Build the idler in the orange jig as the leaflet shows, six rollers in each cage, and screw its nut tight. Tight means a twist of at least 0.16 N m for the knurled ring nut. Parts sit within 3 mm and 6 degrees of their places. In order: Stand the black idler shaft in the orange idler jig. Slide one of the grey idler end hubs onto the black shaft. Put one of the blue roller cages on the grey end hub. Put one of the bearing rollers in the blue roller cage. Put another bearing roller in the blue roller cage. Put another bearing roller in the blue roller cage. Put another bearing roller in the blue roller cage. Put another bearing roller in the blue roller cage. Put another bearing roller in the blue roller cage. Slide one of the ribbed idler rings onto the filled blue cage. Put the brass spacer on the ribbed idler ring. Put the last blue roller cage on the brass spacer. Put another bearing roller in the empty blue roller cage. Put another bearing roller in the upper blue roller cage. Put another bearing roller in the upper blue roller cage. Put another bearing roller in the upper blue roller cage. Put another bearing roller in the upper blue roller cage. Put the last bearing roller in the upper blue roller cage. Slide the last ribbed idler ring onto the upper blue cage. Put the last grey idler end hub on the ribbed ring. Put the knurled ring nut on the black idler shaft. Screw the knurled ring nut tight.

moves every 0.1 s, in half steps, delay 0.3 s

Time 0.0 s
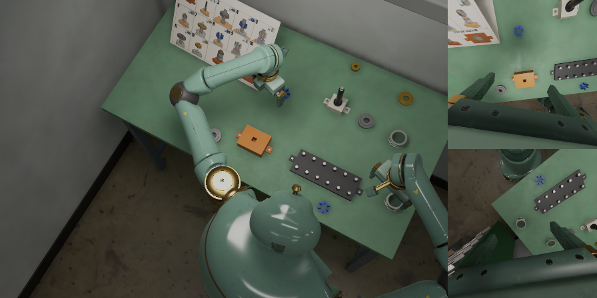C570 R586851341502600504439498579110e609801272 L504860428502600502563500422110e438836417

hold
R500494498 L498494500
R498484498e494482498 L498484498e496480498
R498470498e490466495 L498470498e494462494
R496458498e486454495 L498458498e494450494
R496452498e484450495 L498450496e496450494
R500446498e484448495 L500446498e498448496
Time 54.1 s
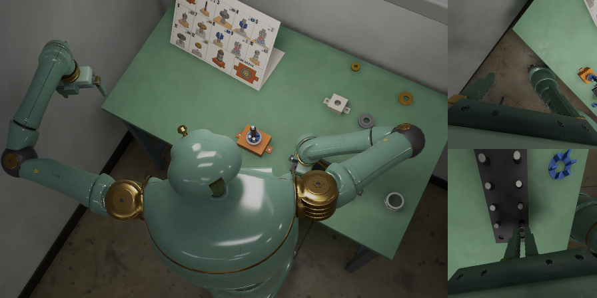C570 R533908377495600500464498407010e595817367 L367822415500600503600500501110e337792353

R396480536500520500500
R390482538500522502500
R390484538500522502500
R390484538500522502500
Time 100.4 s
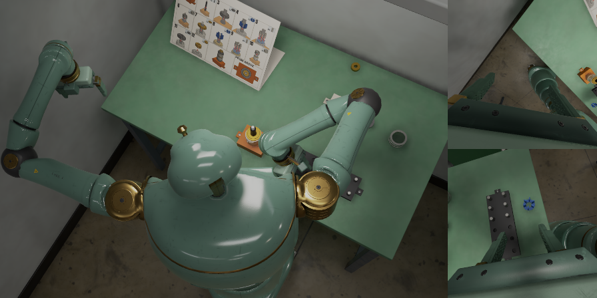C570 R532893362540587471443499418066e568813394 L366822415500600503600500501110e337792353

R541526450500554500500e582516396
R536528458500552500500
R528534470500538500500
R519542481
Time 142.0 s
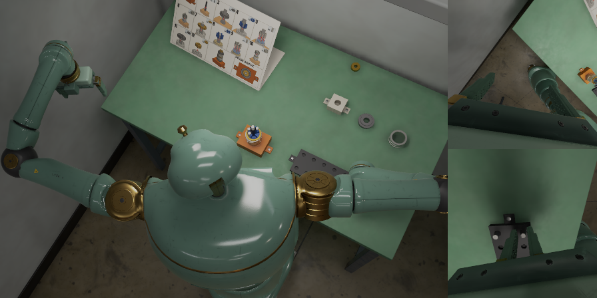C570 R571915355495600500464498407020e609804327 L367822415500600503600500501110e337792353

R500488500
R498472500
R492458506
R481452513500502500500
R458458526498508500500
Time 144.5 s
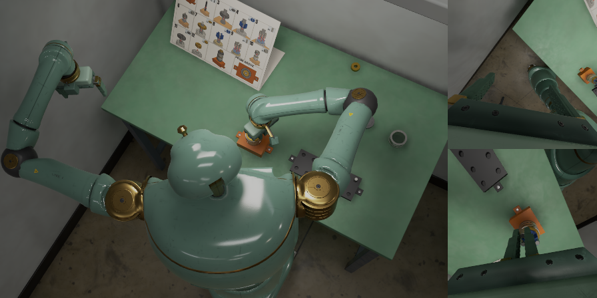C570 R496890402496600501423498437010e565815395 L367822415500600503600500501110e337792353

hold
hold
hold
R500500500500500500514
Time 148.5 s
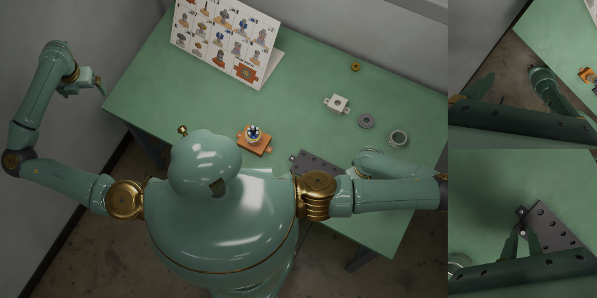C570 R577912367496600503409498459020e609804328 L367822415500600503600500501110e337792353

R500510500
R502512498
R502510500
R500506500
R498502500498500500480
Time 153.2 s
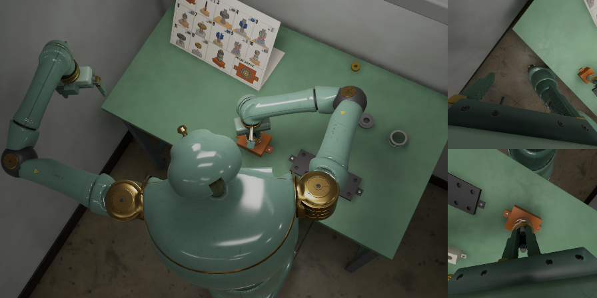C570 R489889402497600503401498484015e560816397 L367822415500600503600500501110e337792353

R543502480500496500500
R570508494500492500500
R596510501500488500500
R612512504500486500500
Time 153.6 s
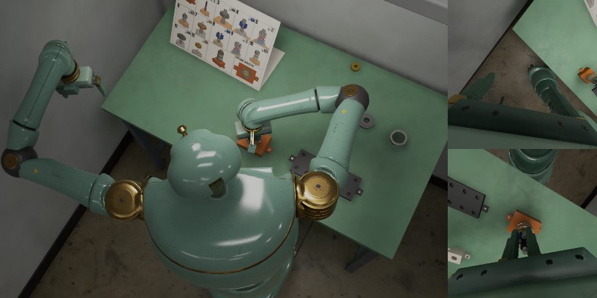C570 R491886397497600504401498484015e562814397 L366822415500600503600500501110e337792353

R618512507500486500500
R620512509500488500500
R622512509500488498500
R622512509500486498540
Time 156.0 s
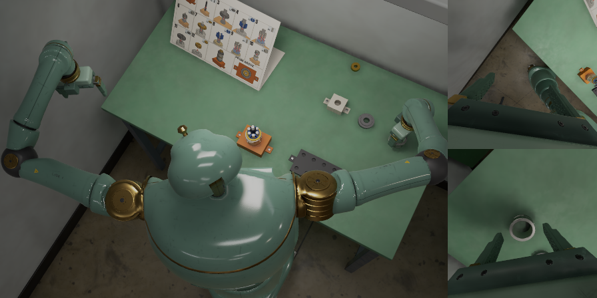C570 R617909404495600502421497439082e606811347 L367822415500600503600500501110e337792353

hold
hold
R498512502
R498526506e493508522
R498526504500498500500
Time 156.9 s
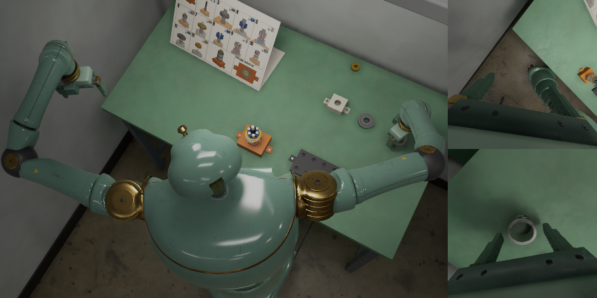C570 R616914405496600502421498439082e604813350 L367822415500600503600500501110e337792353

R500500500500500500460
R500498500500500500460
R500496500500500500490
R500486500500500500490
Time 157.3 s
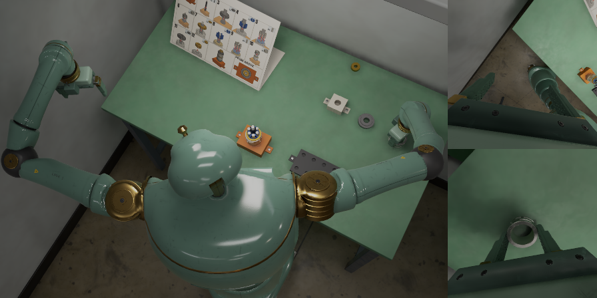C570 R616916405496600502421498439057e604814351 L367822415500600503600500501110e337792353

R496472502500500500490
R486456501
R468444500
R438446501
R408458499
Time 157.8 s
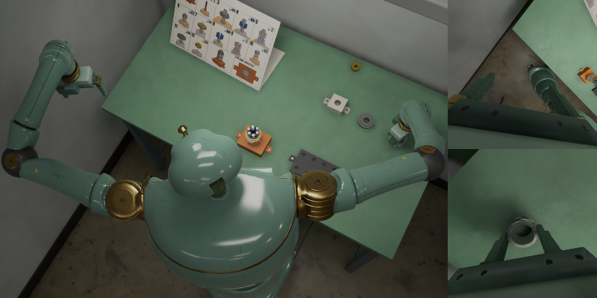C570 R616913405496600501421497439057e604813350 L367822415500600503600500501110e337792353

R392464500
R386466500
R384466501
R384466503
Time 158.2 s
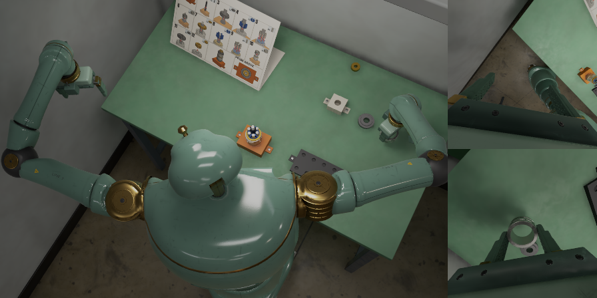C570 R603903405496600502421498439057e607808344 L367822415500600503600500501110e337792353

R382466503
R380466501e485498547
R382464501
R384462501
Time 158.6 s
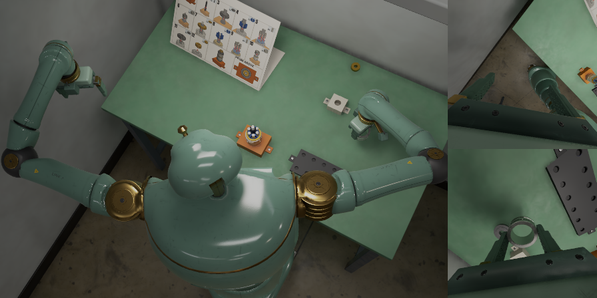C570 R578895406496600502421498439057e606808347 L367822415500600503600500501110e337792353

R386464502
R386462504
R384462501
R382462501
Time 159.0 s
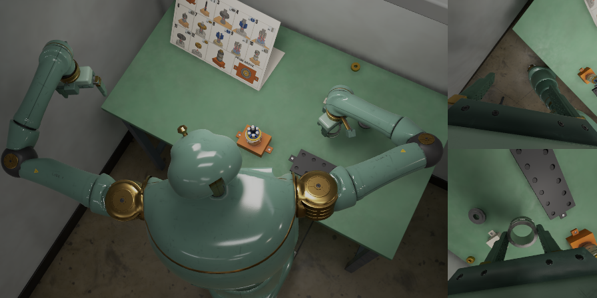C570 R553888406496600502421498439057e602808359 L367822415500600503600500501110e337792353

R384462501
R386462500e423476580
R388462500
R392466502
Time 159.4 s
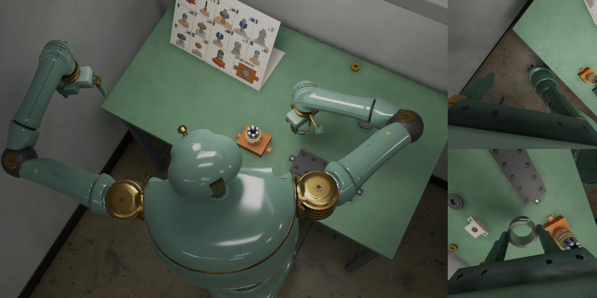C570 R527880407496600502421498439057e590808376 L367822415500600503600500501110e337792353

R406472503
R424484502
R448510501
R468534500
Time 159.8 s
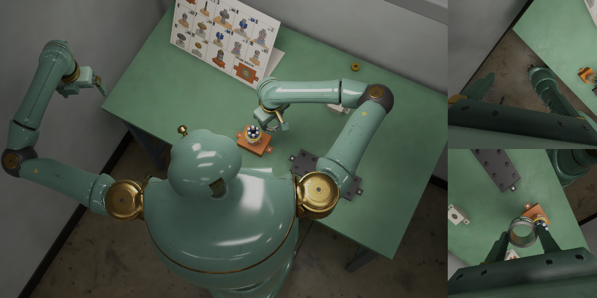C570 R502872407496600501421498439057e572802393 L367822415500600503600500501110e337792353

R486548499
R498552498
R502542498
R502526498
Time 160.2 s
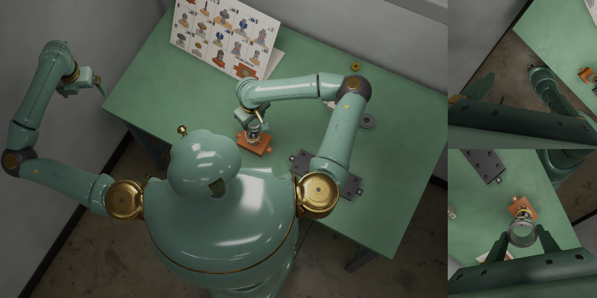C570 R490874407496600501421498439057e560803399 L366822415500600503600500501110e337792353

R502512498
hold
hold
hold
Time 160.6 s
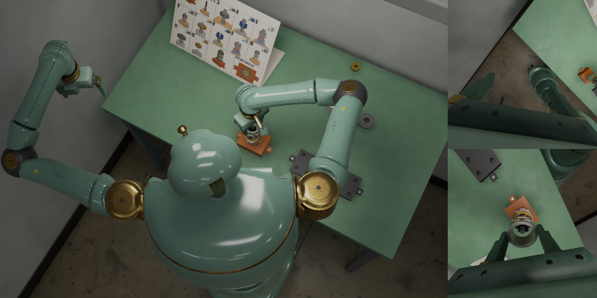C570 R489883407496600501421497438057e559810399 L367822415500600503600500501110e337792353

hold
hold
hold
R500498498
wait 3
R500502498
R500506498
R500508498
R500510498
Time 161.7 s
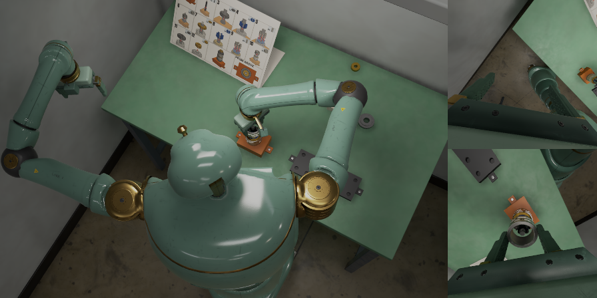C570 R489884407496600501421497439057e559810399 L367822415500600503600500501110e337792353

R500510498
R500508498
R500508498
R500510498
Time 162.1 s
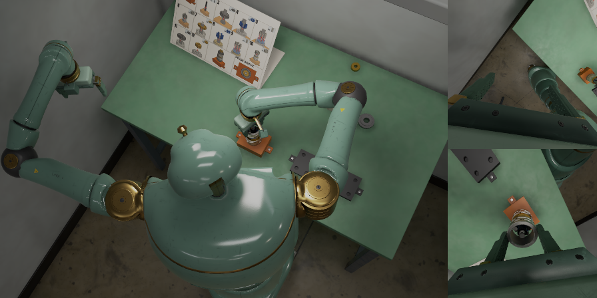C570 R489886407496600501421497439057e559812399 L367822415500600503600500501110e337792353

R500510498
R500510500
R500510500
R500508500
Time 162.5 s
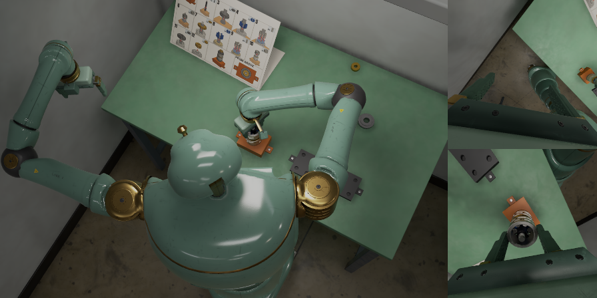C570 R489889407496600501421497439057e558814398 L367822415500600503600500501110e337792353

R500506500
R502504500
hold
hold
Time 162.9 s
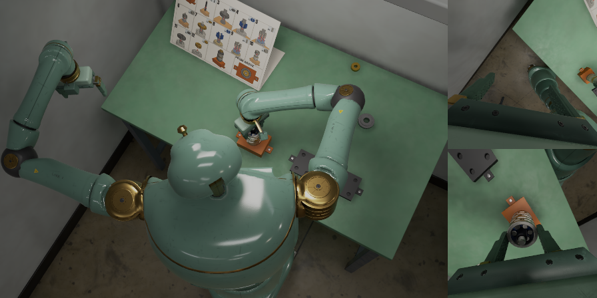C570 R489891407496600501421497439057e558815398 L367822415500600503600500501110e337792353

hold
R500500500500500500524
R500500498
hold
hold
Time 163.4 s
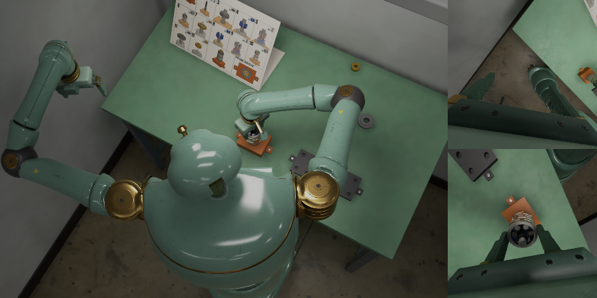C570 R489892407496600501421497439057e558816398 L367822415500600503600500501110e337792353

R500492500
R500478500
R500458500
R502438498
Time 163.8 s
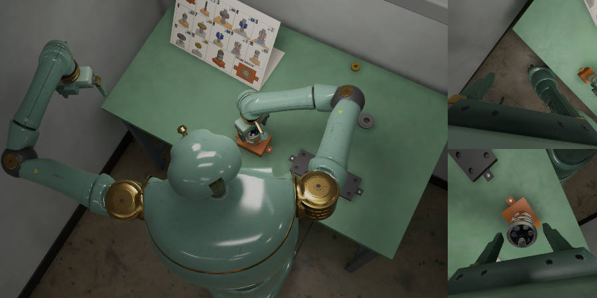C570 R489892407496600501421497439081e558816398 L367822415500600503600500501110e337792353

R512432499
R530442504
R560460509e555478475
R593478515e581492456
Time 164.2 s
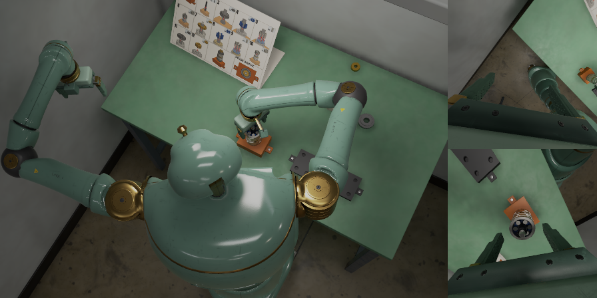C570 R489884407495600502421497438081e559810399 L366822415500600503600500501110e337792353

R611494518
R619502519
R617508519
R613514518
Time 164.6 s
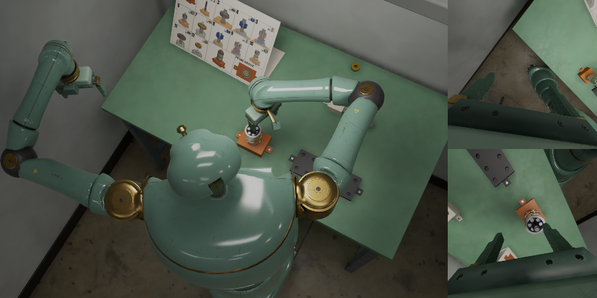C570 R502874409495600502421497439081e571804393 L366822415500600503600500501110e337792353

R615520518
R619528519
R615534518
R609540516
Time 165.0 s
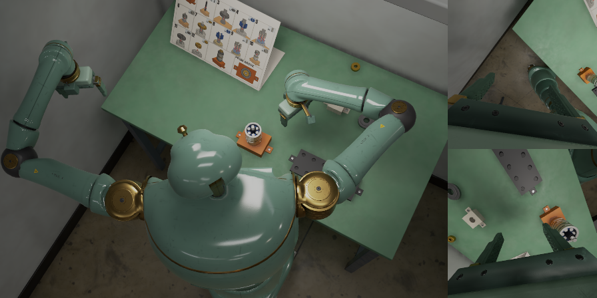C570 R527876413495600501421497438081e589805378 L367822415500600503600500501110e337792353

R603546516
R603552518
R603554520
R601556520
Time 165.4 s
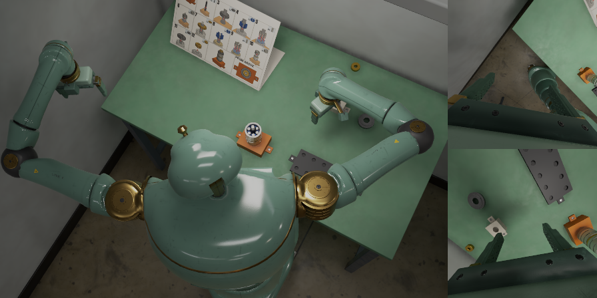C570 R553883417495600501421497438081e598807365 L367822415500600503600500501110e337792353

R593558515
R578556510
R558556507
R536556506
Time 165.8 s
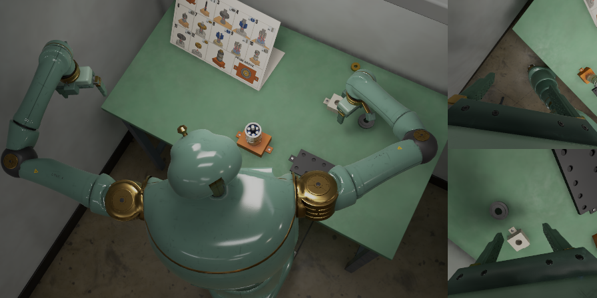C570 R575895421495600501421497438081e600811360 L367822415500600503600500501110e337792353

R516548505
R502534502
R496518502
R498508500
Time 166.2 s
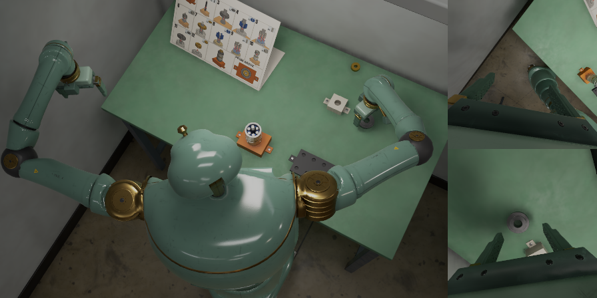C570 R589908423495600501421497438081e599816362 L367822415500600503600500501110e337792353

hold
hold
hold
hold
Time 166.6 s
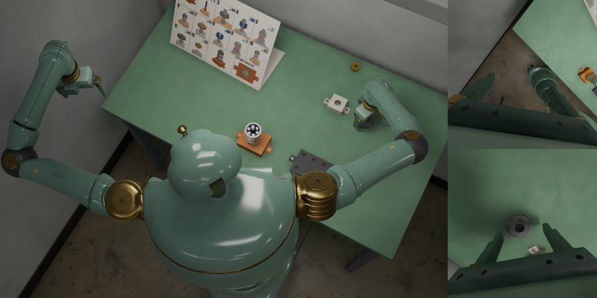C570 R589913423496600501421497438081e597819363 L367822415500600503600500501110e337792353

R506510498
R512522499e493504510
R510526499e493506510
R504522500
R500514500
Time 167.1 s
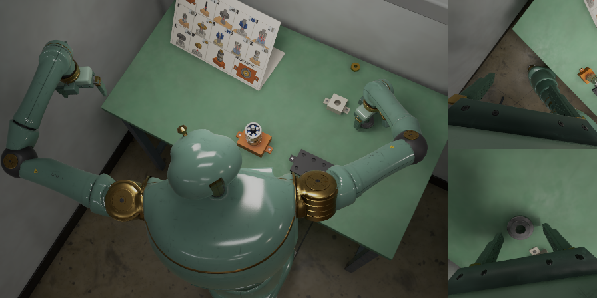C570 R590915423496600501421497439081e597819363 L367822415500600503600500501110e337792353

R500504500502500498460
R500500498502500500460
R500500498500500500460
R500500500500500500490
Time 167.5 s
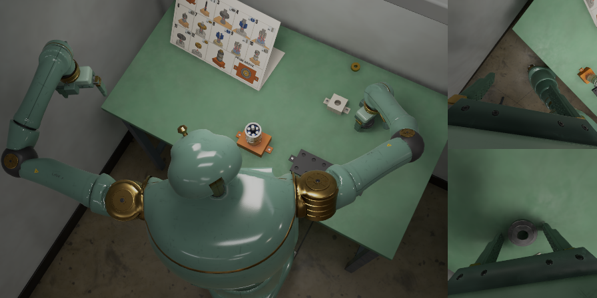C570 R591919424496600502421497439081e595821365 L367822415500600503600500501110e337792353

R500498500500500500490
R500486500500500500490
R496470500
R484452497
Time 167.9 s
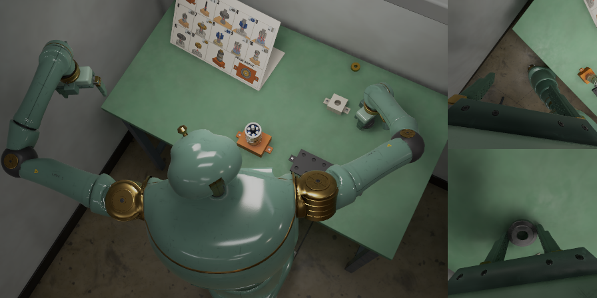C570 R591919423496600502421498439057e596821365 L367822415500600503600500501110e337792353

R466440494500498500500
R436444490500496500500
R409452485498494500500
R395456480498492502500
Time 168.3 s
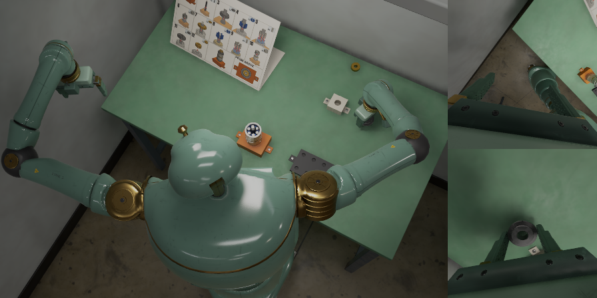C570 R589912423496600502421498438057e598818363 L367822415500600503600500501110e337792353

R387454480500490502500
R387456482500492500500
R389456484498492500500e480490537
R387456482498490502500e476488543
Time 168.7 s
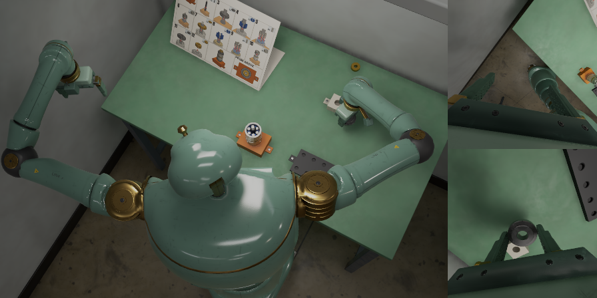C570 R569901420496600502424498434057e599814362 L367822415500600503600500501110e337792353

R383454479500490502500e469490548
R385454480500492500500e461492556
R385454480500492500500e452488561
R387458480498492502500
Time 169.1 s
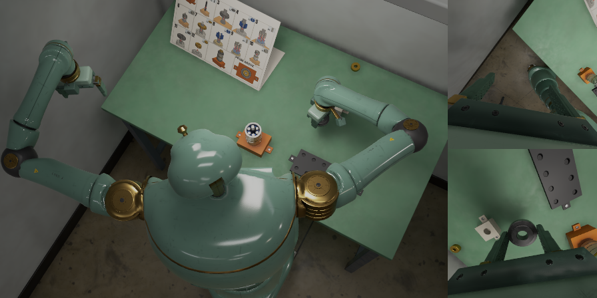C570 R545892416496600501429498430057e595812369 L367822415500600503600500501110e337792353

R389458482498492502500
R387458482500492500500
R389458482500492500500
R399464482500492502500
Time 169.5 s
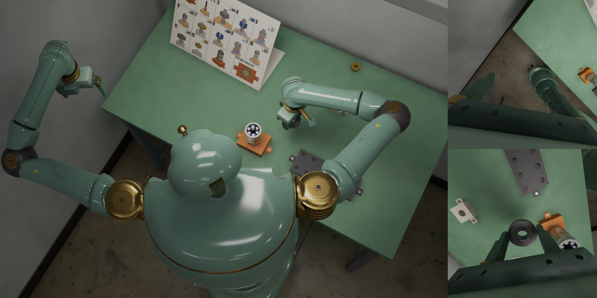C570 R520883412496600501433498426057e585809382 L367822415500600503600500501110e337792353

R415474485500492502500
R439494489
R460514492500498500500
R482522495
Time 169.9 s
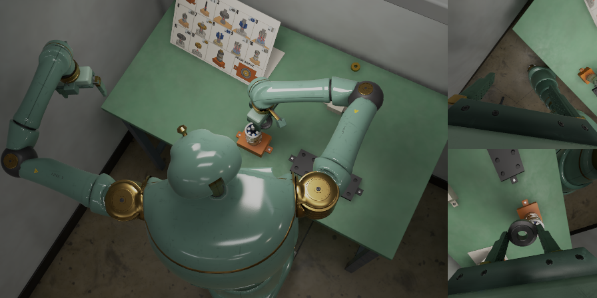C570 R497875408496600501438498422057e568805395 L366822415500600503600500501110e337792353

R496520498
R500510500
hold
R500498500
